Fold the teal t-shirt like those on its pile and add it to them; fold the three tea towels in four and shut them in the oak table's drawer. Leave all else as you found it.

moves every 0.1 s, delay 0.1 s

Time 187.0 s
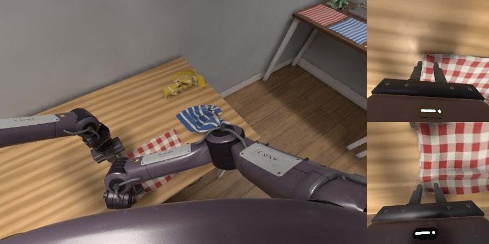C558 R448685281485596525584499554031e528598290 L427685313500600500584500554029e388565273 E494557

L501499500
R502499500
hold
R501499499e508512492
Re515524483
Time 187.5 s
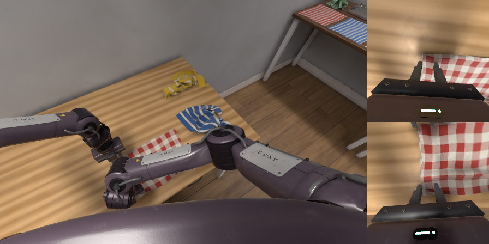C558 R448684281484596525584500555031e529599290 L427685314500600500584500554029e389565274 E494557

Re517526480
Re516523479
Re515521479
Re514519479
Re513516480
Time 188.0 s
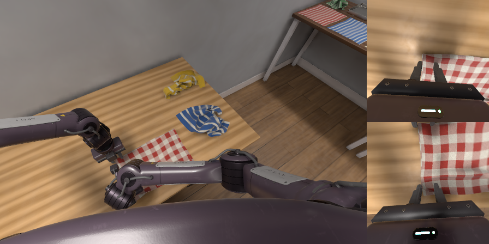C558 R448685281484596524584500555031e537612280 L427685314500600500584500554029e389565274 E494557

Re511513481
Re510511482
Re509510483
Re507508484
Re506507485
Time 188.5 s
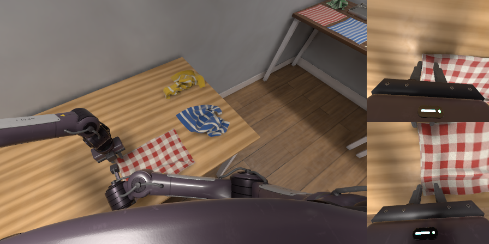C558 R448685281484596524584500554031e545620267 L427685314500600500584500554029e389565274 E494557

R500501499e503505488 L501500499
R499504500e499502494 L500504498
R498508500 L500509497
R496512499 L500513496
R495514499 L499515496
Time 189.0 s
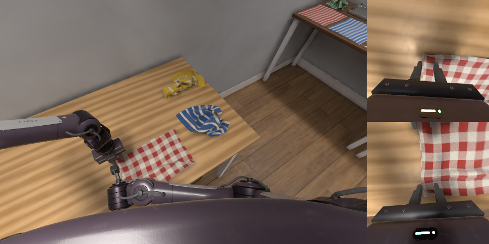C558 R447688281484596525584500554031e545622263 L427688313500600500584500554029e389567274 E494557

R496512499 L499513496500499500500
R497508499 L500509497
R499504498 L501504498
hold
hold
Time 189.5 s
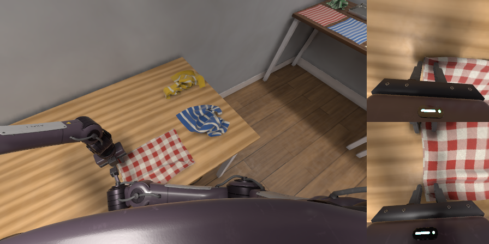C558 R445693281484596525584500555031e542621264 L427693312500600500584500555029e390570274 E494557

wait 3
L501498500
hold
L502499500
hold
hold
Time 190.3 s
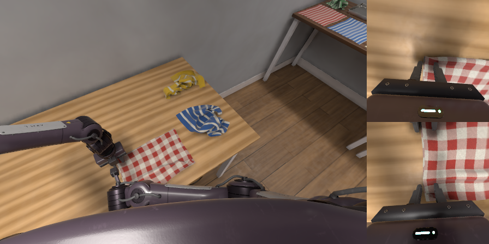C558 R445693281484596525584500555031e542621264 L427693312500600500584500555029e391570275 E494557

hold
R501500500
R500501500 L501501499
R500502500 L501502499
R500502500 L501502499
R501502500 L500502499
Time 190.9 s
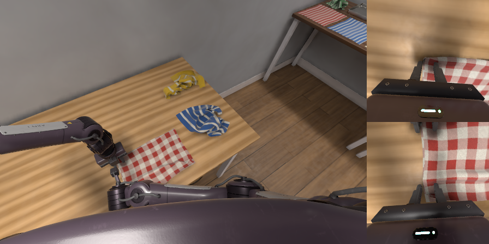C558 R445694281484596525584500555031e542621264 L427694312500600500584500555029e391570275 E494557

R501503500
R501503500
R501503500500501500495 L500501499500500500496
L500502499
R502503500500500501490 L501502499500500500490
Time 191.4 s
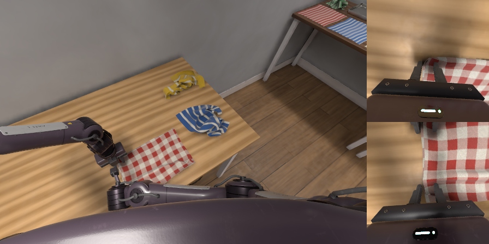C558 R444694282485596525584499554031e541621264 L426694313500600500584499555029e390571275 E494557

R502503501 L501501500499500500490
R503503501500500500486 L502501500499500501490
R504503502 L502502500500500501497
R504503501499500500494 L503502500500500500490
L503501500500500500495
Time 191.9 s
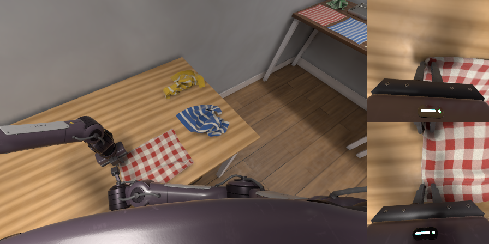C558 R445694282484596525584500554012e542621264 L427694313500600500584500555010e391571276 E494557

R504503500500500500497
R505503501 L503501500500500500497
R504503501 L504501500
R505503501500500500497 L504501501
R505503501 L504501501500500500494
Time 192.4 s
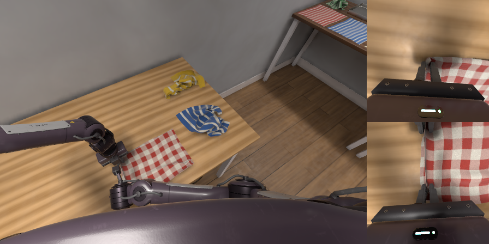C558 R446694283483595525584500554003e543621265 L428694314500600500584500555006e392571276 E494557

R505503501 L504502500
R505503501 L504501500
L503501500
R504504500
hold
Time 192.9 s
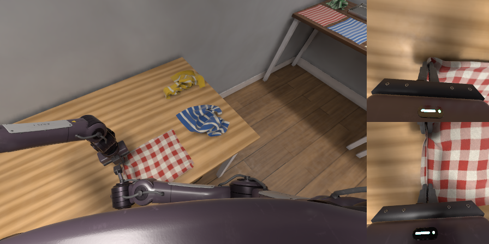C558 R447694283483595525584501554003e544621265 L429694314501600500584500555004e392571277 E494557

hold
R504503500
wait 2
L501500500
R505500501 L503497501
R506495502 L504493501500501501500
R506489502499500501500 L505488502
R506485502 L506485502
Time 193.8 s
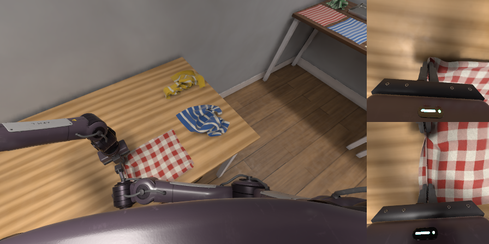C558 R449691284483596524584501554003e546622264 L431692314500600499584500554003e393570277 E494557

R506486501 L506486502
R504490501 L504489501
R502495500 L502494501
R501498500499500500500
hold
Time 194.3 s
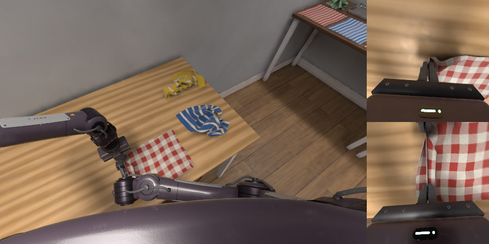C558 R450687285483596523584502554003e548622263 L432687316500600500584500554003e392568277 E494557

hold
hold
hold
R501500499 L501499498
hold
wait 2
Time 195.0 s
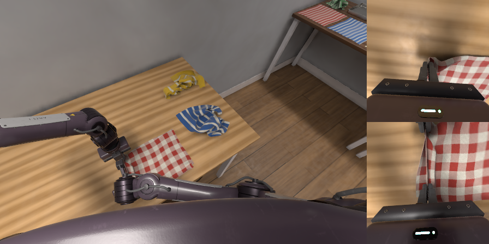C558 R450687285483596523584502554003e548622263 L432687315500600500584500554003e392568277 E494557

L502499499
R503499499500499500500 L503499499 B500502499
R505499499 L504500499 B499505497
R506500499500499500500 L505500498500499500500 B499508495
R506500499 L505499498501498500500 B499510493
R507500499501498500500 L506499498 B498511492
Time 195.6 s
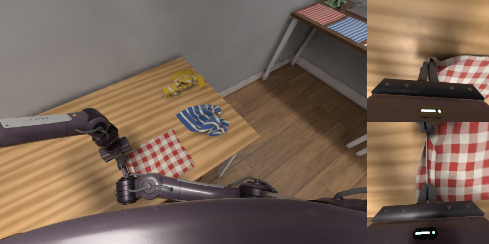C558 R452687285482596523583502555003e550623263 L433687315500600500583500555003e392569277 E494557

R509499500 L507499499500498500500 B498512492
R511499500500498501500 L508499499 B498514491
R511500500 L508499499500498501500 B498515490
R510500500500498500500 L508499499500498500500 B498514490
R510499499 L508499498500498500500 B498514491
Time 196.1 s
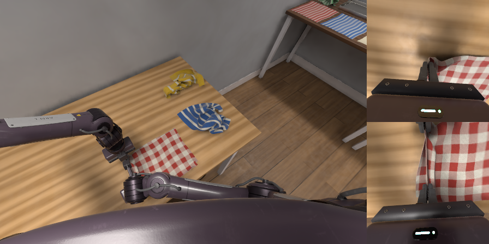C558 R456687285481596522581502558003e555623263 L437687315499600500582501558003e394569278 E494557

R510499500500498500500 L508500498500498500500 B497514491
R509500500500498500500 L508499498500498500500 B498513491
R508500499 L507499499 B498511492
R508500500500499500500 L506499499500499500500 B499510494
R506499500 L505499499 B499508495
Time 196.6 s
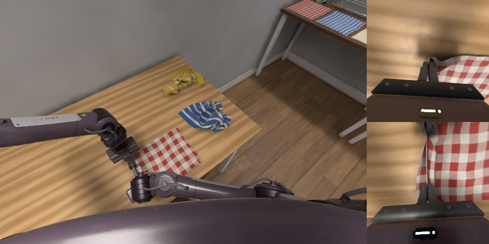C558 R461687286481596522579502561003e560623262 L441687315500600500580500561003e395571280 E494557

R504499500500499500500 B499505496
L502500500
L502499499
hold
hold
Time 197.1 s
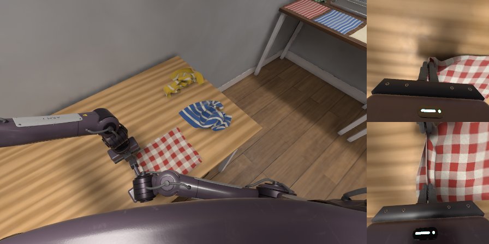C558 R462687286480596521579502562003e561623262 L442687315500600500579500561003e395571280 E494557

hold
hold
R499504497501500499500 L501499499
R497508496501500498500
R496509495501500497500
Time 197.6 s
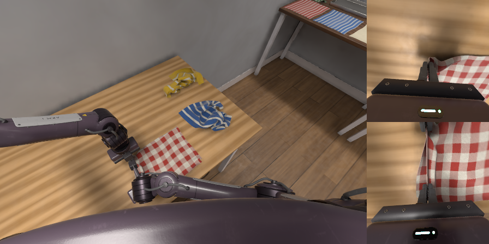C558 R461689285482596522579500562003e559623263 L442687315500600500579500561003e395571280 E494557

R496508495501501496517
R495505494501501495500
R494501492501501494533
R496500491500501494500
R497500493499500496500
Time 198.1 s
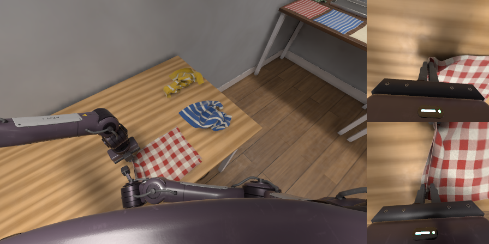C558 R458692282492597524579492560027e551623263 L442687314500600500579500561003e396571280 E494557

R499500496
R501500498499500500500
hold
hold
hold
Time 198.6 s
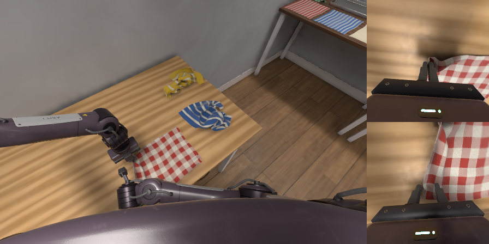C558 R458692281493597522579491561036e549623262 L442687315500600500579500561003e395571280 E494557

R500502499
R500503500501501500500
hold
R501500499500500500500
hold
hold
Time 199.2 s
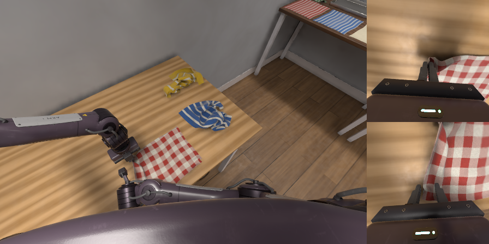C558 R458693281494597523579491560036e549623262 L442687315500600500579500561003e396571280 E494557

hold
R501500500
R501502500500499500500
R501502500
R501502500
R501503500
hold
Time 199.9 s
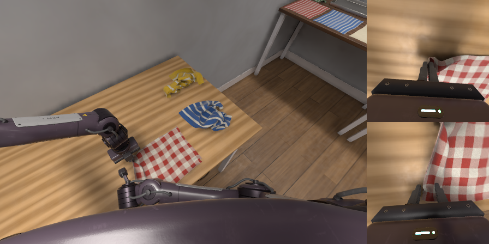C558 R457694281494597523579491561036e549623262 L442687315500600500579500561003e395571280 E494557

R501502500
R501502500500500500496
hold
R502502501501501500492
hold
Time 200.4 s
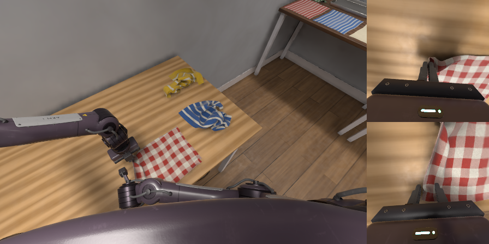C558 R457694281493597522579492561035e549623262 L441687315500600500579500561003e395571280 E494557

R503502502501500499487
R505502502
R505502503501501499494
R506502503502501498500
R505502503502500498495
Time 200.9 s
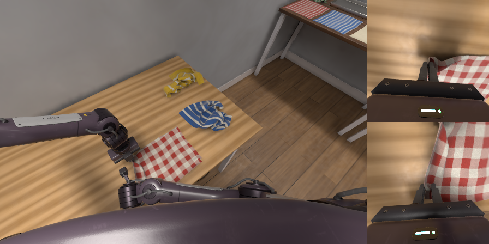C558 R458694282494597523579491561017e549623263 L442687315500600500579500561003e396571280 E494557

R505502503502500498500
R505502502502501498495
R505503503502501498500
R504503501501500498497
R504503501502500497500
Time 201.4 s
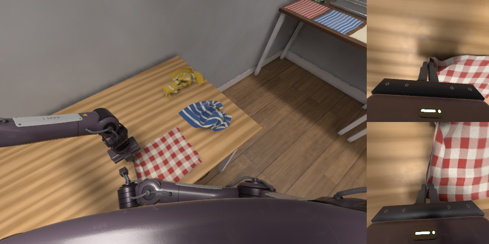C558 R459694283497597526579486560006e549622264 L442687315500600500579500561003e396571280 E494557

R503504500502500497500
R503502500502501497500
R504502500502501497500
hold
hold
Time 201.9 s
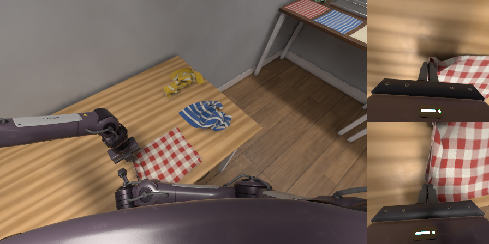C558 R460694283502596529579480559003e547622265 L442687315500600500579500561003e396571280 E494557

R503503500
hold
hold
R505499501499500502500 L501499500
R507494503498499504500 L502498500
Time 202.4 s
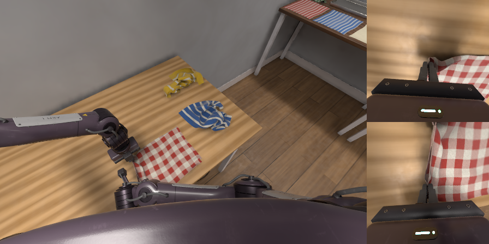C558 R461694284501596529579482559003e548622265 L442687315500600500579500561003e396571280 E494557

R507487504497499506500 L503496501
R508483505496499507500 L503495501500499500500
R508486504497499506500 L503496500
R505489503498499505500 L502497500
R502494501
